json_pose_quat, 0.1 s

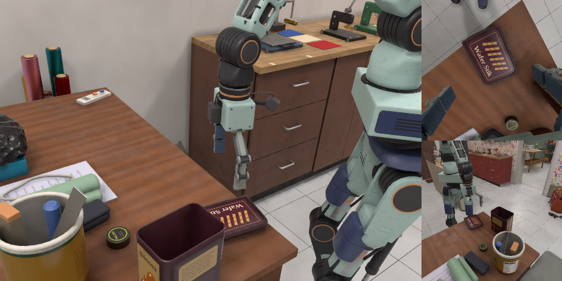R 408 273 917, -1 0 -100, -42 91 0, 138. Camera 351 1015 1409, 12 -86 -49, -99 -16 5
{"arm": {"position": [0.408, 0.273, 0.917], "rotation": [0.003, 0.216, -0.976, 0.000], "gripper": 0.138}}

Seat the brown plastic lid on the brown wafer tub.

{"arm": {"position": [0.406, 0.271, 0.883], "rotation": [-0.001, 0.246, -0.969, 0.000]}}
